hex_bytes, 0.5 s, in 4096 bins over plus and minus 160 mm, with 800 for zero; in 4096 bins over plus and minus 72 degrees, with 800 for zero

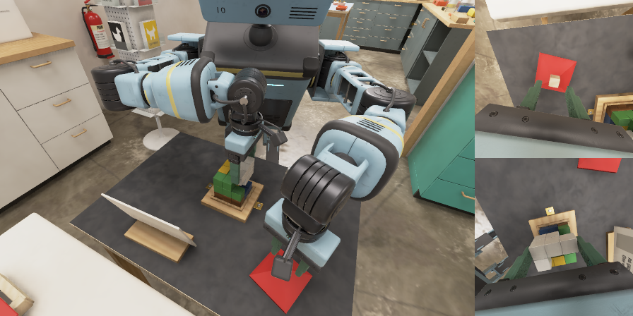R 24 391 405, 0 100 0, -44 0 -90, 82. L 108 426 188, 0 100 0, -71 0 71, 46. Base. Camera 523, 1 66 75, 100 -2 0

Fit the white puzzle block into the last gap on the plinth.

80A8038F58008008005AA80080080080080080093F800800800
